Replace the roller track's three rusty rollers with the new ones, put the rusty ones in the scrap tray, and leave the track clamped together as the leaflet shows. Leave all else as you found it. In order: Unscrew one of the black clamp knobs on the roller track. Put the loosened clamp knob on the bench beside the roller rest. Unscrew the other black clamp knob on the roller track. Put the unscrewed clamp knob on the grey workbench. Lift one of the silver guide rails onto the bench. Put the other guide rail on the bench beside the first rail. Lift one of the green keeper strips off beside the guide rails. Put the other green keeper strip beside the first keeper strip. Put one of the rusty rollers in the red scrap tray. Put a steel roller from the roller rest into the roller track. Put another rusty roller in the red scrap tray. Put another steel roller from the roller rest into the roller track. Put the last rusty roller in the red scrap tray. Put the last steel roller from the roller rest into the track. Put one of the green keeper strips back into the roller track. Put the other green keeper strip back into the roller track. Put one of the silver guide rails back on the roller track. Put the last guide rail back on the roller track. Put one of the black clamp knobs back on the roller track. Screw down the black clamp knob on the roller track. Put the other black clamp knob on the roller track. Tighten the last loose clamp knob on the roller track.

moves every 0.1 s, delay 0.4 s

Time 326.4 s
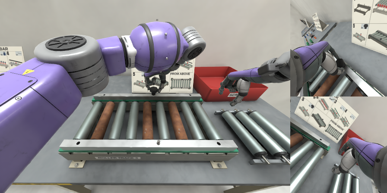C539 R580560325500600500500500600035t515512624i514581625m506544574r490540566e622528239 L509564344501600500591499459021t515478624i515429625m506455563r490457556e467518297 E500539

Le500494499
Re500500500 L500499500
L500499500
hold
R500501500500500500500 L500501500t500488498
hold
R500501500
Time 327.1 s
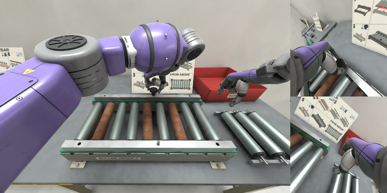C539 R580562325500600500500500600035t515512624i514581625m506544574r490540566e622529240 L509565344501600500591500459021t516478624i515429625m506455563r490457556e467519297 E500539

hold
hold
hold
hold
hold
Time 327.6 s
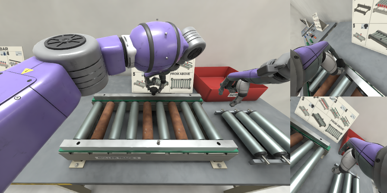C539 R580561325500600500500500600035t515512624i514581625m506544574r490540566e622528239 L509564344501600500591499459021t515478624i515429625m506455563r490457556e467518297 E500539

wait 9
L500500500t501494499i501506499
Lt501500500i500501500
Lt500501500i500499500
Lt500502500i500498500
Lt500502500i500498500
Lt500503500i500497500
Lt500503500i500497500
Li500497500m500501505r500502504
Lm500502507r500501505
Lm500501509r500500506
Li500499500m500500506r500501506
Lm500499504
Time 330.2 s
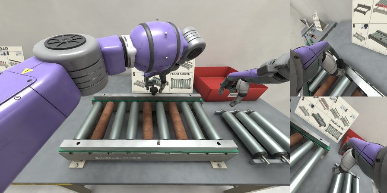C539 R580561325500600500500500600035t515512624i514581625m506544574r490540566e622528239 L509564344501600500591499459029t515484624i515423625m506457573r490459564e467518297 E500539

L500500500500506500500
L500500500500517500500
L500500500500525500500
L500500500500527500500
L500500500500528500500
L499500500500530500500
L499500500500530499500
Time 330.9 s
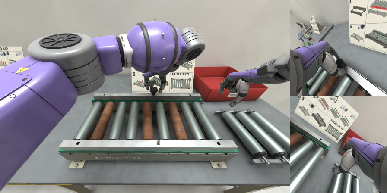C539 R580561325500600500500500600035t515512624i514581625m506544574r490540566e622528239 L509564344500600500586500448029t515484624i515423625m506456574r490460566e463517298 E500539

L500500500499530499500
L500500500499530500500
L500500500500530500500
L500500500500530499500
L500500499500530499500
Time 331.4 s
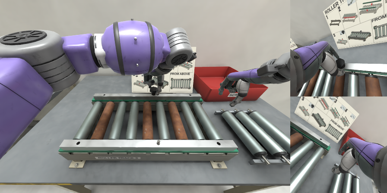C539 R580561325500600500500500600035t515512624i514581625m506544574r490540566e622528239 L509564344500600500546500411029t515484624i515423625m506456574r490460566e448517299 E500539

L500500500500531500500
L500500500500530500500
L500501500500530499500
L500500501500530499500
L499500501500530500500
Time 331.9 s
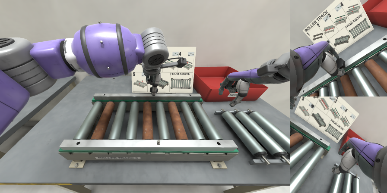C539 R580561325500600500500500600035t515512624i514581625m506544574r490540566e622528239 L509564344500600500489500401029t515484624i515423625m506456574r490460566e434520297 E500539

L499500500500530500500
L500500500500530500500
L500500501500531500500
L500501500500531500500
L500501500500531500500
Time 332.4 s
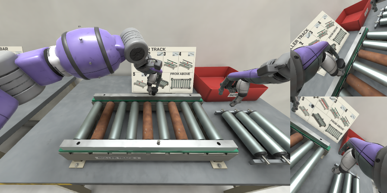C539 R580561325500600500500500600035t515512624i514581625m506544574r490540566e623528239 L509564344500600500437500423029t515484624i515423625m506456574r490460566e425525296 E500539

L500500500500530500500
L500500500500529500500
L500500500500529501500
L500500500500527501500
L500500500500524500500
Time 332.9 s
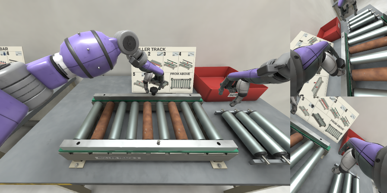C539 R580561325500600500500500600035t515512624i514581625m506544574r490540566e623528239 L509564344500600500405500470029t515484624i515423625m506456574r490460566e427531297 E500539

L500500500500522500500
L500500500501522500500
L500500500501514500500
hold
hold
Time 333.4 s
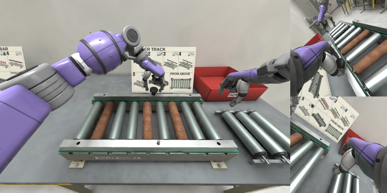C539 R580561325500600500500500600035t515512624i514581625m506544574r490540566e622528239 L509564344500600500402500521029t515484624i515423625m506456574r490460566e439533299 E500539

L500500501500500501500
hold
hold
hold
Lt500498500i500502500
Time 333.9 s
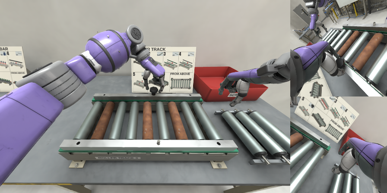C539 R580561325500600500500500600035t515512624i514581625m506544574r490540566e622528239 L509564344500600500409500541029t515484624i515423625m506456574r490460566e446531300 E500539

Lt500495500i500504500
Li500504500
Lt500495500i500504500
Lt500496500i500504500
Lt500496500i500504500
Lt500498500i501503500
Lt500494499i501507499m500500498r500499498
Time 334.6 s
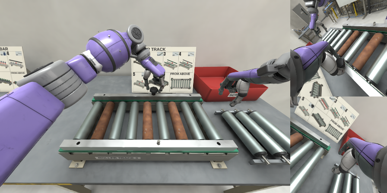C539 R580561325500600500500500600035t515512624i514581625m506544574r490540566e622528239 L509564344500600500409499541024t515480624i515426625m506456574r490460566e447531300 E500539

Lt500489498i501511498m500500497r500500497
Lm500500497
Lt501488498i501512498m500500497r500500497
Lm500500497r500500497
Lm500500497
Lt501488497m500500497r500499497
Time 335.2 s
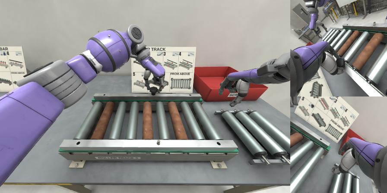C539 R580561325500600500500500600035t515512624i514581625m506544574r490540566e622528239 L509564344500600500409500541021t515478624i515428625m506456572r490460564e447531300 E500539

hold
Lm500500497r500499497
hold
Lm500500497r500499498
hold
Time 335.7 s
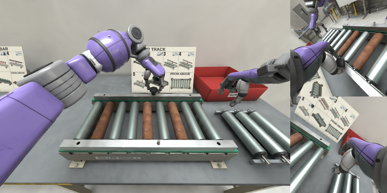C539 R580561325500600500500500600035t515512624i514581625m506544574r490540566e622528239 L509564344500600500409500541020t515477624i515428625m507456568r490459560e447531300 E500539

hold
Lm500499498r500499499
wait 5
L500501500500496500500
L500501500500486500500
L500500500500479500500
L499500500500477500500
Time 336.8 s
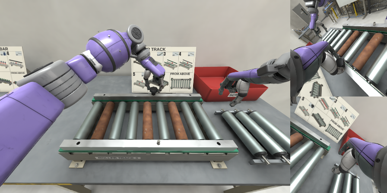C539 R580561325500600500500500600035t515512624i514581625m506544574r490540566e622528239 L509564344500600500409500541021t515477624i515428626m507455562r490457556e447531300 E500539

L500501500500477500500
L500501500500475500500
L499500500500472499500
L499500500500469499500
L500500499500467500500
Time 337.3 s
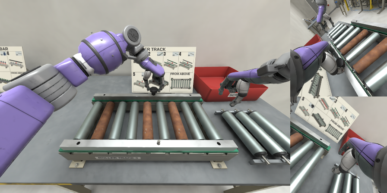C539 R580561325500600500500500600035t515512624i514581625m506544574r490540566e623528239 L509564344499600500401499515021t515477624i515428626m507455562r490457556e438533299 E500539

L500500499500466500500
L500500500500463500500
L500500500499461500500
L500501500499460500500
L500500499500461500500
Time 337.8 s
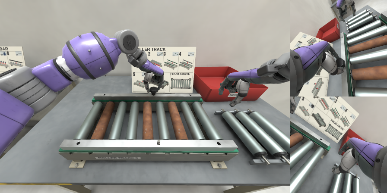C539 R580561325500600500500500600035t515512624i514581625m506544574r490540566e623528239 L509564344499600500408499461020t515477624i515428626m507455562r490457556e427533297 E500539

L501500499500461500500
L501500500500461500500
L500500500500460500500
L500501500500460500500
L501500499500461500500
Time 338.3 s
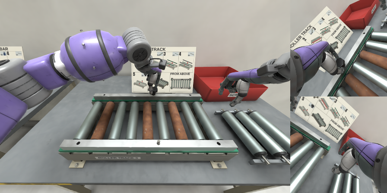C539 R580561325500600500500500600035t515512624i514581625m506544574r490540566e622528239 L509563344500600499457499410020t515477624i515428626m507455562r490457556e428528297 E500539

L501500499499461501500
L501501499499462501500
L501501499500465500500
L501501500500469500500
L500501500499471501500
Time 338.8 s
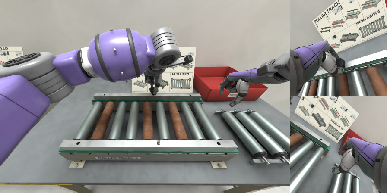C539 R580561325500600500500500600035t515512624i514581625m506544574r490540566e622528239 L509563344501600500530500404020t515477624i515428626m507455562r490457556e443526300 E500539

L500500500499471501500
L501500500500478500500
L500500500500489500500
hold
L500500500
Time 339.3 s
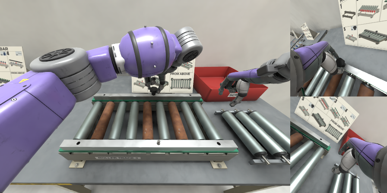C539 R580561325500600500500500600035t515512624i514581625m506544574r490540566e623528239 L509564344500600500581499441020t515477624i515428626m507455562r490457556e461522299 E500539

hold
L500500500500500500500
hold
L500499500
Le500494499
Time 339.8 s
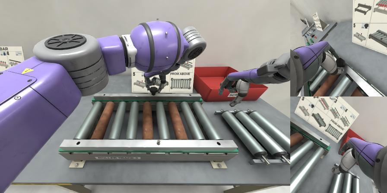C539 R580561325500600500500500600035t515512624i514581625m506544574r490540566e622528239 L509563343500600500591500460020t515477624i515428626m507455562r490457556e467518297 E500539

Re500500500 L500499500
L500499500
hold
R500501500500500500500 L500501500
hold
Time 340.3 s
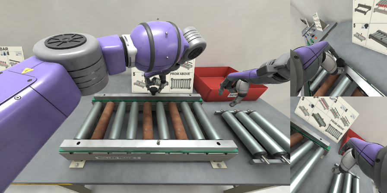C539 R580561325500600500500500600035t515512624i514581625m506544574r490540566e622527239 L509563344500600500591500460020t515477624i515428626m507455562r490457556e467517297 E500539

hold
hold
hold
hold
hold
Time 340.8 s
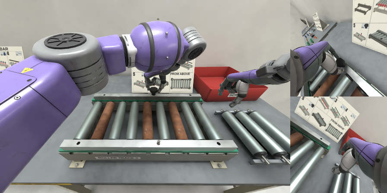C539 R580562325500600500500500600035t515512624i514581625m506544574r490540566e623528239 L509564343500600500591500460020t515477624i515428626m507455562r490457556e467517297 E500539

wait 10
L500500500t500492499i501509499
Lt500498500i500503500
Lt500501500i500499500
Lt500501500i500498500
Lt500502500i500498500
Lt500502500i500498500
Lt500505500i500496500m500501502r500501502
Lt500504500m500501506r500501505
Lr500501505
Lm500500506r500501505
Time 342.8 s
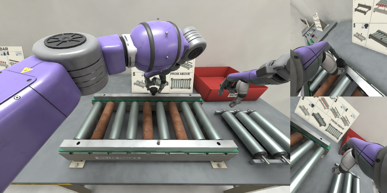C539 R580562325500600500500500600035t515512624i514581625m506544574r490540566e623528239 L509564343500600500591500460024t515479624i515426626m507455562r490457556e467517297 E500539

Lm500500506r500501505
Lm500500506r500501504
Lr500501503
hold
hold
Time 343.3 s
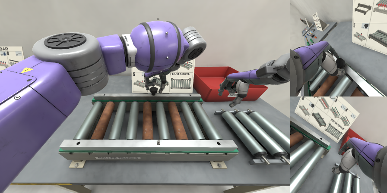C539 R580562325500600500500500600035t515512624i514581625m506544574r490540566e623528239 L509564343500600500591500460029t515483624i515422626m507456568r490458561e467518297 E500539

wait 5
L500500500500503500500
L500500500500512500500
L500500501500522500500
L499500501500526500500
L499500500500528500500
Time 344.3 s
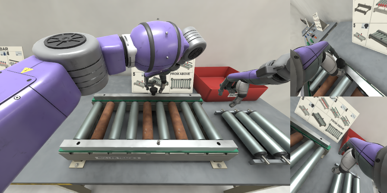C539 R580562325500600500500500600035t515512624i514581625m506544574r490540566e623528239 L509564343500600500591500460030t515484624i515422626m507456574r490460566e467518297 E500539

L500500500500530500500
L500500500500530499500
L500500500500530499500
L500500500500530500500
L500500500500530500500
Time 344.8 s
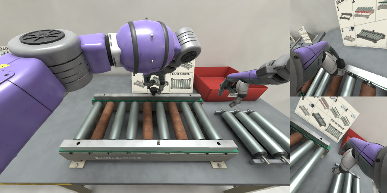C539 R580562325500600500500500600035t515512624i514581625m506544574r490540566e623528239 L509564344500600500569500428030t515484624i515422626m507456574r490460566e456516298 E500539

L500500500500530500500
L500500500499530500500
L500500500499530499500
L499500501500530499500
L499500501500530500500
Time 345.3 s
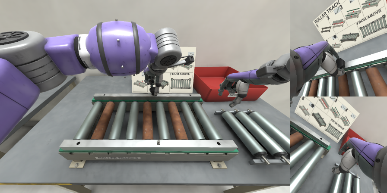C539 R580562325500600500500500600035t515512624i514581625m506544574r490540566e623528239 L509564344499600500518500402030t515484624i515422626m507456574r490460566e441517298 E500539

L500501500500531500500
L500500500500531499500
L499500500500531500500
L500500500500530500500
L500500500500530500500
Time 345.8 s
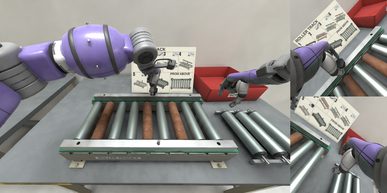C539 R580562325500600500500500600035t515512624i514581625m506544574r490540566e623528239 L509564344499600500461500408030t515484624i515422626m507456574r490460566e428522296 E500539

L500500501500531500500
L500501500500531500500
L500501500500531500500
L500500500500530500500
L500500500500531500500
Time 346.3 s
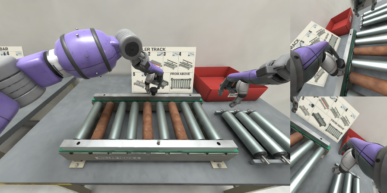C539 R580562325500600500500500600035t515512624i514581625m506544574r490540566e623528239 L509563344500600500417500444030t515484624i515422626m507456574r490460566e424528296 E500539

L500500500500528500500
L500500500500525500500
L500500500500524501500
L500500500501523501500
L500500500501515500500
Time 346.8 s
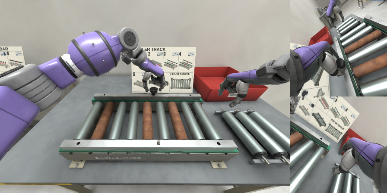C539 R580562325500600500500500600035t515512624i514581625m506544574r490540566e623528239 L509563344500600500400500499030t515484624i515422626m507456574r490460566e433533298 E500539

L500500500500506500500
hold
hold
hold
hold
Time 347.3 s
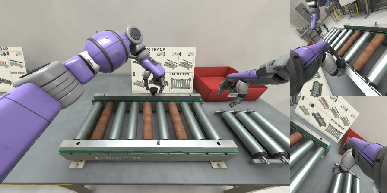C539 R580562325500600500500500600035t515512624i514581625m506544574r490540566e622528239 L509564344501600501408501539030t515484624i515422626m507456574r490460566e445532300 E500539

hold
Lt500496500i500505500
Lt500495500i500506500
Lt500495500i500507500
Lt500496500i500507500
Lt500496500i500503500
Lt500498500i500505499
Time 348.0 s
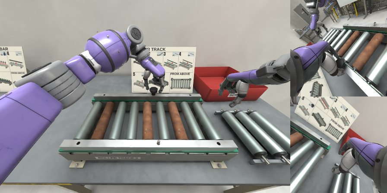C539 R580562325500600500500500600035t515512624i514581625m506544574r490540566e623528239 L509564344500600500408500540027t515482624i515424626m507456574r490460566e446531300 E500539

Lt500494499i501509498m500500498r500500499
Lt501489498i502514497m500500497r500500497
Lm500500497
Lt501488498i502515497m500500497r500500497
Lm500500497r500500497
Lm500500497
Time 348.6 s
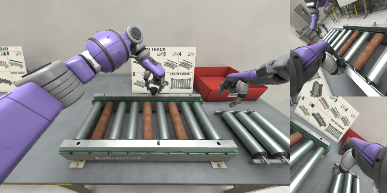C539 R580562325500600500500500600035t515512624i514581625m506544574r490540566e623528239 L509563344500600500408500540022t515479625i515429626m507456574r490460566e446531300 E500539

Lm500500497r500500497
hold
Lt501488497m500500497r500499497
hold
Lm500500497r500499498
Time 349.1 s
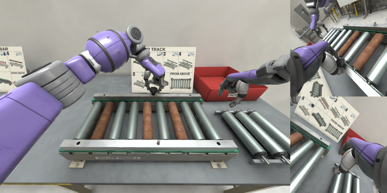C539 R580562325500600500500500600035t515512624i514581625m506544574r490540566e622528239 L509563344500600500408500540021t515479625i515430626m507456569r490460561e446531300 E500539

hold
Lm500499498r500499499
hold
hold
hold
L500500500
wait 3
L500500500500498500500
L500500500500489500500
L499500500500480500500
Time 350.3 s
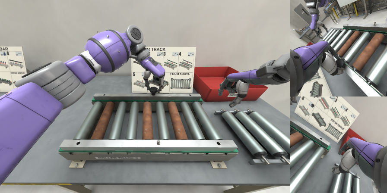C539 R580562325500600500500500600035t515512624i514581625m506544574r490540566e622528239 L509564344500600500408500540021t515478624i515430626m507455563r490458556e446531300 E500539

L499500500500477500500
L500500500500476500500
L500500500500475500500
L499500500500471500500
L499500500500467500500
L500500500500466500500
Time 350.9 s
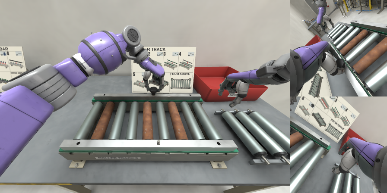C539 R580562325500600500500500600035t515512624i514581625m506544574r490540566e622528239 L509564344500600500401500517021t515479624i515430626m507455563r490458556e438533299 E500539

L500500500500465500500
L500500500500463500500
L500500500500460500500
L500500500500460500500
L500500500500461500500
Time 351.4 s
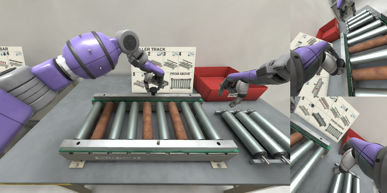C539 R580562325500600500500500600035t515512624i514581625m506544574r490540566e622528239 L509564344499600500408499461021t515478624i515430626m507455563r490458556e427533297 E500539

L500500500500461500500
L500500500500460500500
L500500500500460500500
L500500500500460500500
L500500500500460500500
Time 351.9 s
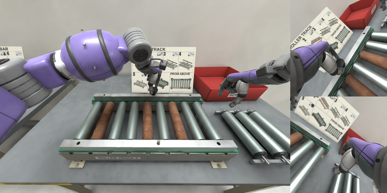C539 R580562325500600500500500600035t515512624i514581625m506544574r490540566e623528239 L509564344499600500457499410021t515479624i515430626m507455563r490458556e428528297 E500539

L501500499500461501500
L501500499499461501500
L501500499499464500500
L500500499500469500500
L500501499500472501500
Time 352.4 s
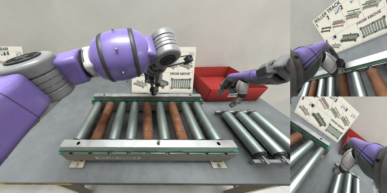C539 R580562325500600500500500600035t515512624i514581625m506544574r490540566e622528239 L509563344501600500530500405021t515479624i515430626m507455563r490458556e444526300 E500539

L500500500499472501500
L500499500500479500500
L500499500500490500500
L500500500
hold
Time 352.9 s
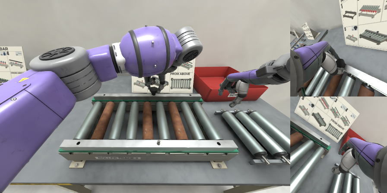C539 R580562325500600500500500600035t515512624i514581625m506544574r490540566e623528239 L509563344500600500582500442021t515479624i515430626m507455563r490458556e461522299 E500539

hold
L500500500500500500500
L500499500
Le500495499
Re500500500 L500499500
hold
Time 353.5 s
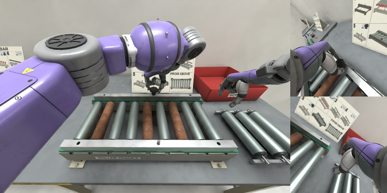C539 R580562325500600500500500600035t515512624i514581625m506544574r490540566e623528239 L509563344500600499591500460021t515479624i515430626m507455563r490458556e467518297 E500539

L500500500e500497499
L500497500
hold
L500499500
L500499500
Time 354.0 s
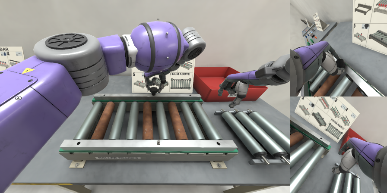C539 R580562325500600499500501600035t515512624i514581625m506544574r490540566e623529239 L509564344500600499592500460021t515479624i515430626m507455563r490458556e467518297 E500539

hold
L500499500
L500499500
hold
hold
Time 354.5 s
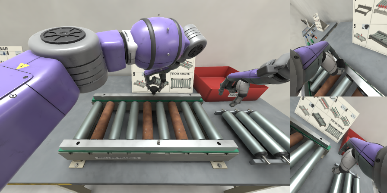C539 R580561325500600500500500600035t515512624i514581625m506544574r490540566e623528239 L509562344500600499592500460021t515479624i515430626m507455563r490458556e467515296 E500539

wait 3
L500497500t501486497i502514496r500499499
L500493500t501484497i502516496
L500488500e501490498
Re500499500 L499485500
L495483500501502500500e494486497
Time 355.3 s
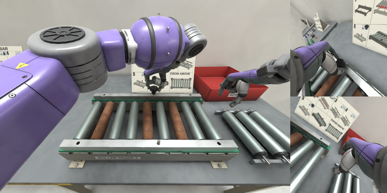C539 R580561325500600500500500600035t515512624i514581625m506544574r490540566e623528239 L509562344500600499592500460021t515479624i515430626m507455563r490458556e467515296 E500539

L490483499501504500500
L481485498501506500500e475481499
L475496496499508500500e466483499
L473501496499509500500e465484497
L473501497500509500500e465485495
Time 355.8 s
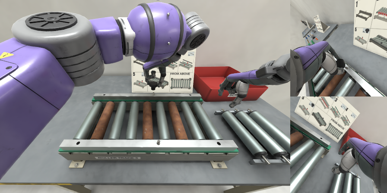C539 R580562325500600500500500600035t515512624i514581625m506544574r490540566e622528239 L507554344500600501591500458021t515479624i515431626m507455563r490457555e467511296 E500539

L473501497500509500500
L473500496499509500500
L472501496499509500500
L473501497500509500500e467496492
L474500497500508500500
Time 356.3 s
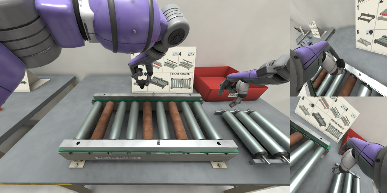C539 R580562324500600500500500600035t515512624i514581625m506544574r490540566e623528239 L494552342500600501583501444021t515479624i515431626m507455563r490457555e450502294 E500539

L473500496499508500500
L473500497499509500500
L473501497500510500500
L473501496500509500500
L473500496500509500500
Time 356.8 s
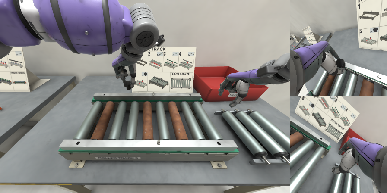C539 R580562324500600500500500600035t515512624i514581625m506544574r490540566e623528239 L479553340500600500572500431021t515479624i515431626m507455563r490457555e431500291 E500539

L473500497500509500500
L473501497500509500500
L472501497500509500500
L471501497500509500500
L473501497500508500500
